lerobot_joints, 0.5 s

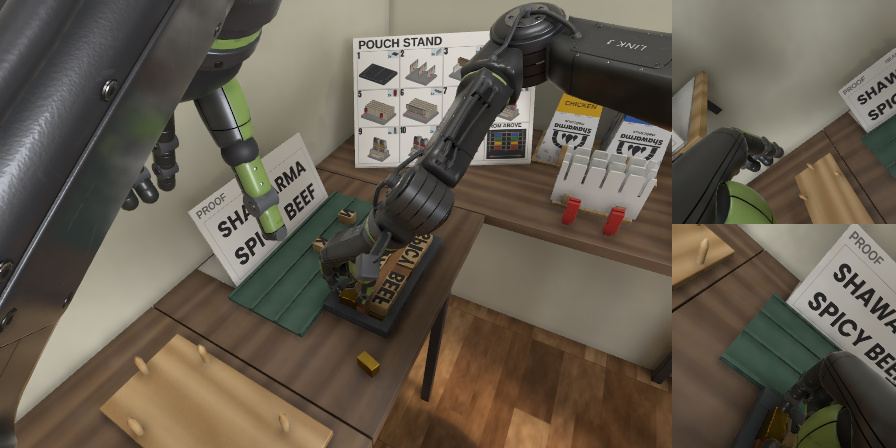R joints 92 31 -112 116 46 -70 97, 457 -77 39, -6 0 -100, 100 3 -6, 14, tips 15 27 124, 15 67 125, 7 45 63, -10 43 56, -22 42 51. L joints 97 32 -56 111 72 -114 68, 448 117 352, 0 0 -100, -100 0 0, 96, tips 15 12 123, 21 -106 124, 4 -106 125, -13 -107 122, -28 -104 102. Torso joints 361. Base. Camera 240 256 514, 44 -63 -64, -85 -52 -7
{"right_j1.pos": 92.3, "right_j2.pos": 31.1, "right_j3.pos": -112.3, "right_j4.pos": 115.7, "right_j5.pos": 46.3, "right_j6.pos": -70.2, "right_j7.pos": 96.7, "right_grip.pos": 14, "right_thumb_x.pos": 15.0, "right_thumb_y.pos": 27.4, "right_thumb_z.pos": 123.8, "right_index_x.pos": 14.7, "right_index_y.pos": 67.1, "right_index_z.pos": 125.2, "right_middle_x.pos": 6.8, "right_middle_y.pos": 45.3, "right_middle_z.pos": 62.6, "right_ring_x.pos": -9.9, "right_ring_y.pos": 43.1, "right_ring_z.pos": 55.8, "right_little_x.pos": -21.9, "right_little_y.pos": 42.0, "right_little_z.pos": 50.7, "left_j1.pos": 97.5, "left_j2.pos": 32.2, "left_j3.pos": -55.8, "left_j4.pos": 111.5, "left_j5.pos": 71.6, "left_j6.pos": -114.0, "left_j7.pos": 67.7, "left_grip.pos": 100, "left_thumb_x.pos": 15.0, "left_thumb_y.pos": 12.0, "left_thumb_z.pos": 123.1, "left_index_x.pos": 21.1, "left_index_y.pos": -105.7, "left_index_z.pos": 124.2, "left_middle_x.pos": 4.0, "left_middle_y.pos": -106.2, "left_middle_z.pos": 125.3, "left_ring_x.pos": -12.6, "left_ring_y.pos": -106.9, "left_ring_z.pos": 121.5, "left_little_x.pos": -28.2, "left_little_y.pos": -104.4, "left_little_z.pos": 102.2, "t1.pos": 361.1, "forward.pos": 0.0, "left.pos": 0.0, "turn_left.pos": 0.0}

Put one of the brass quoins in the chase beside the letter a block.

{"right_j1.pos": 92.2, "right_j2.pos": 31.1, "right_j3.pos": -112.4, "right_j4.pos": 115.7, "right_j5.pos": 46.1, "right_j6.pos": -70.3, "right_j7.pos": 96.7, "right_grip.pos": 26, "right_thumb_x.pos": 14.9, "right_thumb_y.pos": 18.6, "right_thumb_z.pos": 123.9, "right_index_x.pos": 14.5, "right_index_y.pos": 74.8, "right_index_z.pos": 125.5, "right_middle_x.pos": 6.8, "right_middle_y.pos": 44.3, "right_middle_z.pos": 68.6, "right_ring_x.pos": -9.9, "right_ring_y.pos": 40.1, "right_ring_z.pos": 58.8, "right_little_x.pos": -20.9, "right_little_y.pos": 39.0, "right_little_z.pos": 53.8, "left_j1.pos": 97.5, "left_j2.pos": 32.2, "left_j3.pos": -55.8, "left_j4.pos": 111.4, "left_j5.pos": 71.6, "left_j6.pos": -114.0, "left_j7.pos": 67.7, "left_grip.pos": 100, "left_thumb_x.pos": 15.0, "left_thumb_y.pos": 12.0, "left_thumb_z.pos": 123.1, "left_index_x.pos": 21.1, "left_index_y.pos": -105.6, "left_index_z.pos": 124.2, "left_middle_x.pos": 4.0, "left_middle_y.pos": -106.2, "left_middle_z.pos": 125.3, "left_ring_x.pos": -12.6, "left_ring_y.pos": -106.9, "left_ring_z.pos": 121.5, "left_little_x.pos": -28.2, "left_little_y.pos": -104.4, "left_little_z.pos": 102.2, "t1.pos": 361.1, "forward.pos": 0.0, "left.pos": -0.1, "turn_left.pos": 0.0}
